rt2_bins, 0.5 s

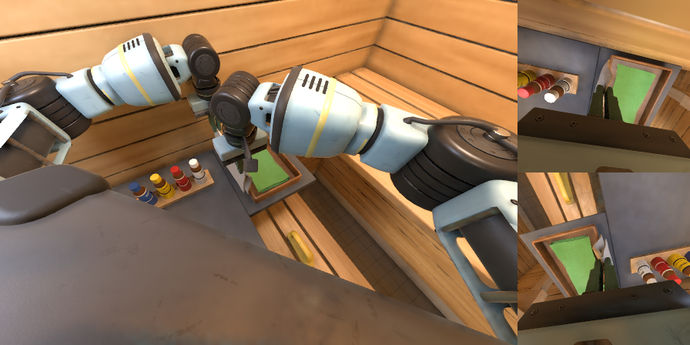R 418 163 962, 6 6 -100, -76 65 0, 5. L 541 308 964, 5 7 -100, 76 -65 0, 5. Base. Head 20 54. Camera 166 25 1336, 55 20 -81, 34 -94 0

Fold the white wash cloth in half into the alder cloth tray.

0 130 125 120 128 128 128 255 131 125 119 128 128 128 245 128 128 128 128 128
